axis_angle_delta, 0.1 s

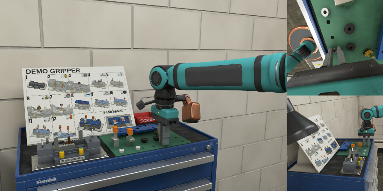R 484 51 15, 0 0 -100, 98 -19 0, 15. Camera -133 594 323, 79 -58 -18, -59 -81 1

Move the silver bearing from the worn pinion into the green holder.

position: 0.0 0.1 -0.1; gripper: 3.0
